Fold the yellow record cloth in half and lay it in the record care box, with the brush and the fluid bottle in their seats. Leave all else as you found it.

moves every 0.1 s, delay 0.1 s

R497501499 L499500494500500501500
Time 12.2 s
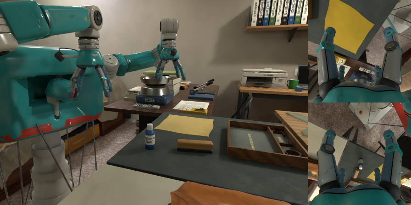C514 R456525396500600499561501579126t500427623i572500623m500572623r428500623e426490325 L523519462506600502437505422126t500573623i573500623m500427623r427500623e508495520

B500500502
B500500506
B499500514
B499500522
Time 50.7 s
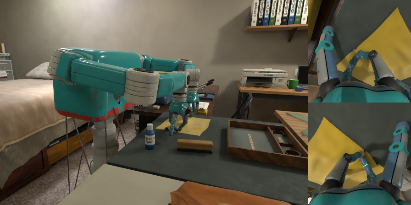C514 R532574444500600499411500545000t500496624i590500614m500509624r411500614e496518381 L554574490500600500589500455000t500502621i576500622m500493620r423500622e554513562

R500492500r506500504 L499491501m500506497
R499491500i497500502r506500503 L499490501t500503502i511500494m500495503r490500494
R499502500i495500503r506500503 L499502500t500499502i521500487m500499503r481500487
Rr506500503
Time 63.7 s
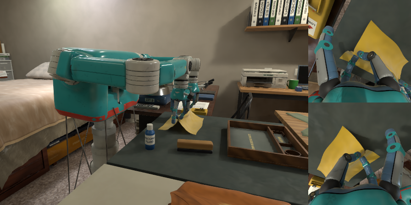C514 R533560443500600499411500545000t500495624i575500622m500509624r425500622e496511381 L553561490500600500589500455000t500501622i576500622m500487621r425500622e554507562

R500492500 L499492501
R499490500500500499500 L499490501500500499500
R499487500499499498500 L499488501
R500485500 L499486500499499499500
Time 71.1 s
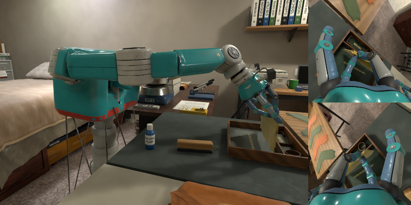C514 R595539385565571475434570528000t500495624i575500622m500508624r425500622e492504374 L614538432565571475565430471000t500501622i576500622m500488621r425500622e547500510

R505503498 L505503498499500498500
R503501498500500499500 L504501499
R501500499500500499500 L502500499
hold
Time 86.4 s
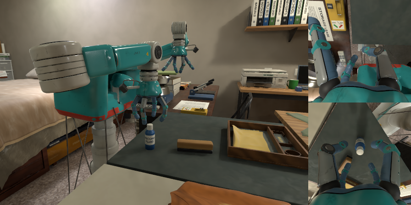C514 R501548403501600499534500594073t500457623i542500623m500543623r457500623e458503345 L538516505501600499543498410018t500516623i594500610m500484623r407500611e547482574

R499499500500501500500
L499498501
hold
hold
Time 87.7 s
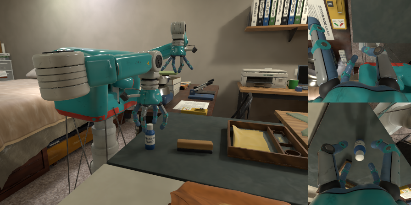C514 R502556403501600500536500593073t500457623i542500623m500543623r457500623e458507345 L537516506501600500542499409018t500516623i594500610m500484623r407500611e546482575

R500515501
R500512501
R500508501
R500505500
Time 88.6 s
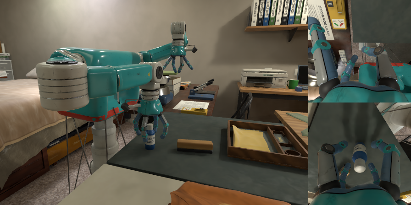C514 R502564403501600500536500593072t500457623i542500623m500543623r457500623e458512346 L537516506501600500542499409018t500516623i594500610m500484623r407500611e546482575

Rt500505500i495500500m500495500r505500500
Rt500505500i495500500m500495500r505500500
R499499501500500501500t500505500i495500500m500495500r505500500
Rt500505500i495500500m500495500r505500500
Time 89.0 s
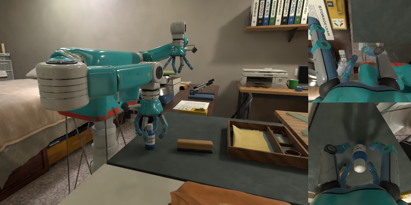C514 R502564403500600500536500593060t500463623i536500623m500537623r463500623e458512345 L537516506501600500542499409018t500516623i594500610m500484623r407500611e546482575

Rt500506500i495500500m500495500r505500500
Rt500506500i495500500m500495500r505500500
Rt500506500i495500500m500495500r505500500
Rt500506500i495500500m500495500r505500500
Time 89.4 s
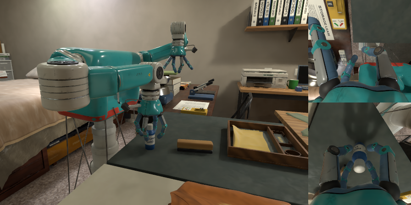C514 R502564403500600500536500593047t500470623i531500623m500531623r469500623e458512346 L537516506501600500542499409018t500516623i594500610m500484623r407500611e546482575

Rt500506500i495500500m500495500r505500500
Rt500506500i495500500m500495500r505500500
Rt500506500i495500500m500495500r505500500
Rt500506500i495500500m500495500r505500500
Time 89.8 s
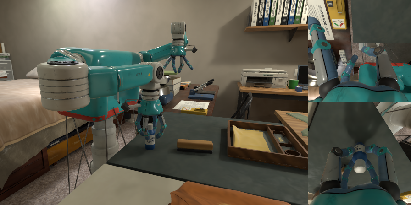C514 R502564403500600500536500593035t500477624i525500623m500525623r475500623e458512346 L537516506501600500542499409018t500516623i594500610m500484623r407500611e546482575

Rt500506500i495500500m500495500r505500500
Rt500500499i499500500m500499500r505500500
Rr505500500
Rt500507497i493500497m500492497r506500498
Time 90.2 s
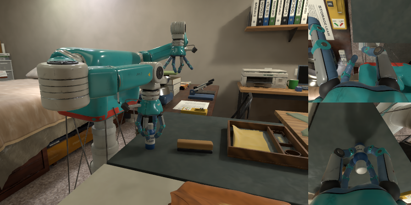C514 R502564403500600500536500593031t500479624i523500624m500524624r479500624e458512346 L537516506501600500542499409018t500516623i594500610m500484623r407500611e546482575

Rt500515494i483500492m500482492r514500493
Rt500516494i480500491m500480491r516500491
hold
hold
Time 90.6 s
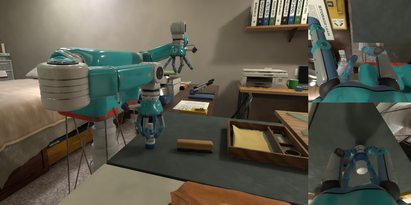C514 R502564403500600500536500593028t500482623i522500623m500523623r481500623e458512346 L537516506501600500542499409018t500516623i594500610m500484623r407500611e546482575

R499496500i481500491m500480490r515500492
R499494500500499500500t500514493i480500491m501479490r516500492
R499490500
R499487501500498499500i479500490m501479490
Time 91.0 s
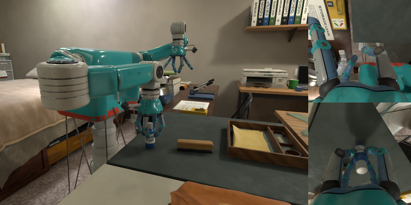C514 R502563403499600500535500594028t500482623i522500623m500523623r481500622e458512346 L537516506501600500542499409018t500516623i594500610m500484623r407500611e546482575

R500483501t500515493m501478490r517500492
R502481500500498500500t500517491i477500488m501476488r519500489
R504479499500497500500t500518490i475500486m501474486r522500488
R505478499500497500500m501474486
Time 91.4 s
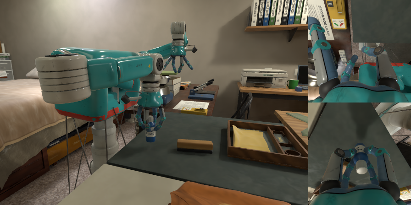C514 R502556403500600500533500595027t500482623i522500623m500523623r481500622e459509346 L537516506501600500542499409018t500516623i594500610m500484623r407500611e546481575

R507479499500496500500m501474486
R509479499500496500500m501474487
R513481498500496500500m501474487
R516483498500496500500m501474487
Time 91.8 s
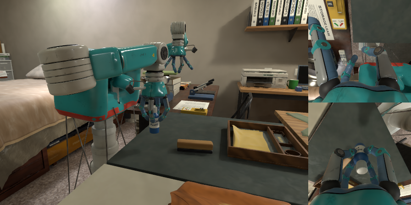C514 R506548403500600500527500596027t500482623i522500623m500523623r481500622e461505346 L537516506501600500542499409018t500516623i594500610m500484623r407500611e546482575

R520485497500496500500m502474487
R522487496500496500500m502474487
R526489496500495500500m502474487e514494508
R529491496500495499500m502474487
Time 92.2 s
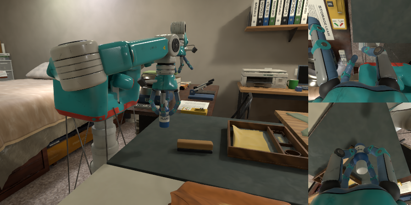C514 R515542401500600500521500598027t500482623i522500623m500523623r481500622e466502349 L537516506501600500542499409018t500516623i594500610m500484623r407500611e546482575

R532494495500496499500m502474487
R533496494500496500500m502474487
R534497494500496500500i475501487m502474487
R534498495500496499500i475501487m502474487r521501489
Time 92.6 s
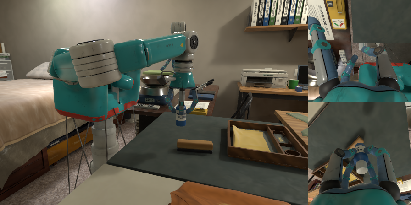C514 R530541399500600501515499599027t500482623i522500623m500523623r481500622e473502354 L537516506501600500542499409018t500516623i594500610m500484623r407500611e546482575

R534498495499497499500i475501487m502474487r521501489
R533498495499497499500i475501487m502474487r521501489
R530498496500497499500i475501487m502474487r521501489
R526498496500497499500i475501486m503474486r521501488
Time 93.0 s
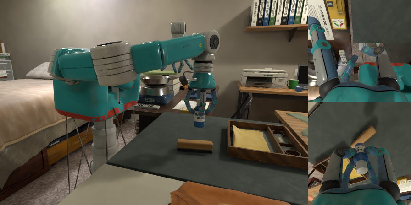C514 R544541397500600500510500600027t500482623i522500623m500523623r481500622e481502361 L537516506501600500542499409018t500516623i594500610m500484623r407500611e546482575

R521499496i475501486m503474486r521501488
R517499498500499500500t501518491i475501486m503474486r521501488
R511498499500499500500i475501486m503474486r521501488
R506498499i475501486m503474486r521501488
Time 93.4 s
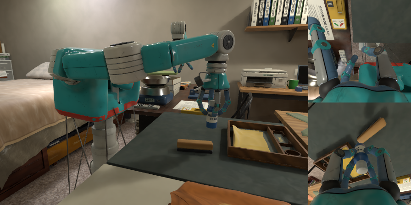C514 R553541395500600501507499600027t500482623i522500623m500523623r481500622e487501367 L537516506501600500542499409018t500516623i594500610m500484623r407500611e546482575

Ri475501487m503474487r521501489
R500498500t501518491i475501487m503474487r521501489
Rt501518491i475501487m503474487r521501489
Rt501518491i474501486m503474486r521501488
Rt501518491i474501486m503474486r521502488
Rt501518491i475502487m503474487r521502489
R498498500t501518491i474502487m504474487r521502489 B500500502
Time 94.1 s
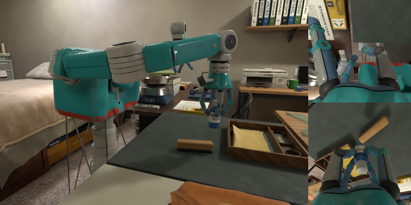C514 R554541395500600500507500600027t500482623i522500623m500523623r481500622e488501368 L537516506501600500542499409018t500516623i594500610m500484623r407500611e546482575

R498498499t501518491i474502486m504474486r521502488 L498498502 B500500504
R498498499t501518491i474502486m504474487r521502489 L498498503 B500500506
R497498499t501518491i474502486m504474487r521502489 L498499504500499500500 B500500507
R496498498t501517491i474502486m504474487r521502489 L498499504 B501500509
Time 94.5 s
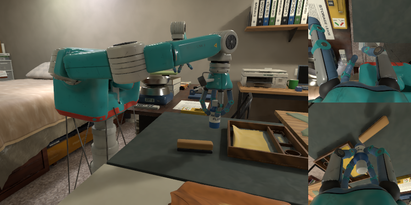C514 R555541395500600500506500600027t500482623i522500623m500523623r481500622e489501368 L536516507501600500543499410018t500516623i594500610m500484623r407500611e546481576

R496499497500501500500t501517491i474502486m504474487r521502489 L499499503500499500500 B501501510
R495499496500502500500t501517491i474502486m504474487r521502489 L499499503 B500501511
R493498495500502500500t501517491i474502486m504474486r521502489 L498498503 B500501512
R492497494500502500500t501517491i474502485m504474486r521502489 L498498503500499500500 B501502513
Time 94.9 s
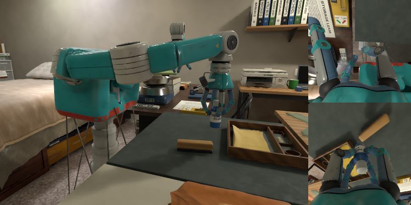C514 R556541397500600500505500600027t500482623i522500623m500523623r481500622e490501367 L535516511501600500547499412018t500516623i594500610m500484623r407500611e543482580

R492499493500502500500t501517491i474502485m504474486r521502489 L500499503 B501502514
R492499492500502500500t501517491i474502485m504474486r521502489 L500499503 B501503515
R490498491500503500500t501517491i474502486m504474486r521502489 L498498503 B501504515
R489498490500503500500t501517491i474502486m504474486r520502489 L499499503 B500504516
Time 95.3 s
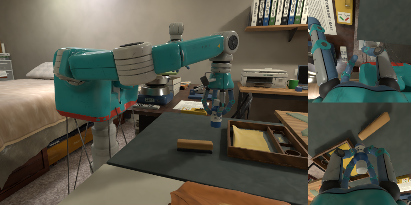C514 R557541398500600500504500600027t500482623i522500623m500523623r481500622e493502365 L534516515501600500551499414018t500516623i594500610m500484623r407500611e538482584

R489499489500503500500t501517491i474502486m504474486r520502489e489498488 L499499502 B500505517
R488498490500503500500t501517491i474502486m504474486r520502489 L498498503500499500500e497498503 B501506519
R489497490500503500500t501517491i474502485m504474486r520502489 L499498504 B501507519
R488498488500504500500t501517491i474502485m504474486r520502489 L500499503 B501508519
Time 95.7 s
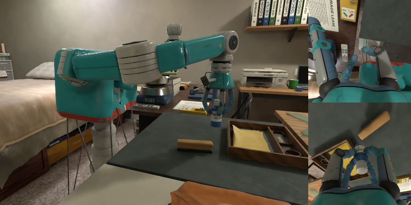C514 R557541398500600500503500600027t500482623i522500623m500523623r481500622e495501362 L533516521500600500556500417018t500516623i594500610m500484623r407500611e532481589

R486499486500504500500t501517491i474502486m504474486r520502489 L499499503 B501508521
R486498487500504500500t501517491i474502486m504474486r520502489 L499499504 B502509521
R486498486500504500500t501517491i474502486m504474486r520502489 L499499504 B502510523
R486498486500504500500t501517491i474502485m504474486r520502489 L499499503500499500500 B502511522
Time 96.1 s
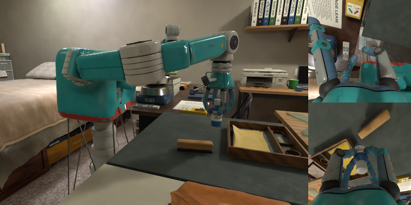C514 R558541399500600500503500600027t500482623i522500623m500523623r481500622e498501359 L530516527500600500562500421018t500516623i594500610m500484623r407500611e525481596

R484498484500504500500t501517491i474502485m504474486r520502489 L499498502 B502512523
R483498485500504500500t501517491i474502485m504474486r520502489 L498498503 B502513524
R484499485500505500500t501517491i474502485m504474486r520502489 L499499504 B502514524
R484499484500505500500t501517491i474502485m504474486r520502489 L498499504 B503515526
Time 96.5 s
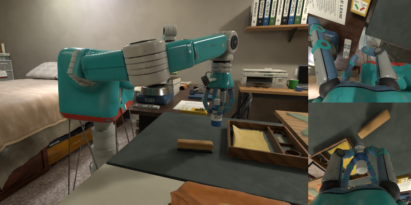C514 R557541399500600500502500600027t500482623i522500623m500523623r481500622e500501356 L528516533500600500567500426018t500516623i594500610m500484623r407500611e516481601

R484498484500504500500t501517491i474502485m504474486r520502489 L499499503 B504516526
R484498484500504500500t501517491i474502486m505474486r520502490 L500499502 B504517524
R483499482500505501500t501517491i474502486m505474486r520502490 L500499501 B504518523
R481498481500505500500t501517491i474502485m505474486r520502489 L498498502 B505519525
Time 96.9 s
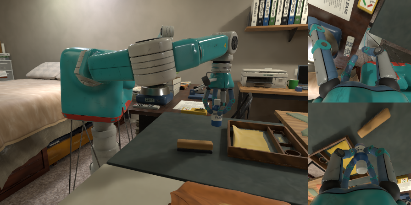C514 R558541400500600500501500600027t500482623i522500623m500523623r481500622e503500353 L524516540500600500573500431018t500516623i594500610m500484623r407500611e507481606

R482498483500505500500t501517491i474502485m505474486r520502489 L498498503 B505520525
R484498483500505500500t501517491i474502485m505474486r520502489 L500499503 B505521522
R482498481500506501500t501517491i474502485m505474486r520503489 B505521524
R482497483500505500500t501517492i474502486m505474487r520503490 L498498502 B505522523
